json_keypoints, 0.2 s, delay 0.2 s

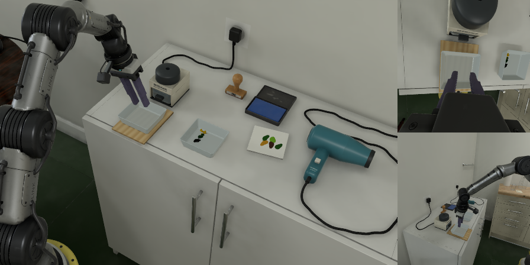R 528 124 78, 14 -24 -96, 0 -97 24, 26. Camera -194 -448 891, 62 33 -71, 50 -86 4
{"arm": {"points": [510.4, 152.8, 192.8, 527.7, 146.2, 72.0, 527.8, 101.7, 83.2]}}

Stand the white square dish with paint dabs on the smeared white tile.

{"arm": {"points": [518.7, 62.1, 191.8, 535.9, 55.2, 71.0, 536.0, 10.7, 82.3]}}
